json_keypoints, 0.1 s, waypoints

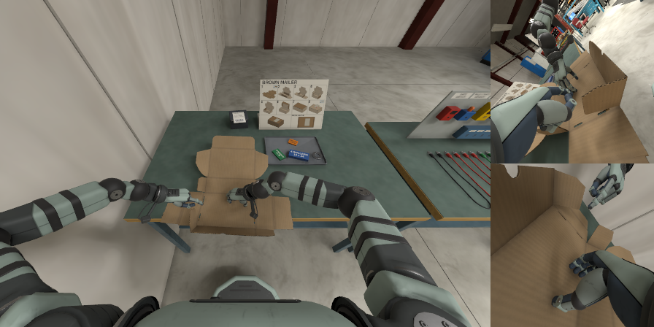R 466 37 875, 7 -2 -100, 32 95 1, 55, tips 11 6 105, 17 74 105, 3 74 105, -10 75 102. L 424 232 937, 4 -17 -99, -28 94 -17, 0, tips 28 -66 79, 25 -92 102, 5 -34 54, -8 -32 49. Base. Head 0 50. Camera 127 4 1559, 64 0 -77, 0 -100 0
{"right": {"points": [457.1, 38.9, 994.6, 453.7, 1.1, 874.7, 477.9, 72.5, 875.2], "thumb": [11.1, 6.0, 104.7], "index": [17.3, 74.4, 105.3], "middle": [3.2, 73.6, 104.7], "ring": [-10.4, 75.3, 102.2]}, "left": {"points": [419.0, 252.1, 1054.8, 420.9, 241.6, 934.9, 426.5, 222.7, 938.3], "thumb": [27.6, -65.8, 79.0], "index": [24.5, -91.8, 101.7], "middle": [4.6, -33.9, 53.8], "ring": [-8.2, -31.6, 49.3]}, "base": [0.0, 0.0, 0.000], "head": [0.002, 0.873]}

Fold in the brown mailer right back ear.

{"right": {"points": [455.3, 33.8, 982.9, 451.0, -4.2, 862.9, 475.4, 68.0, 863.4], "thumb": [12.6, 4.6, 105.0], "index": [17.8, 73.9, 105.4], "middle": [3.3, 73.8, 104.7], "ring": [-10.5, 75.3, 102.1]}, "left": {"points": [446.5, 231.8, 1063.3, 444.8, 233.3, 942.9, 449.5, 213.9, 944.3], "thumb": [27.5, -66.7, 78.7], "index": [24.6, -91.9, 101.6], "middle": [4.6, -33.9, 55.1], "ring": [-8.2, -31.5, 50.0]}, "head": [-0.016, 0.858]}
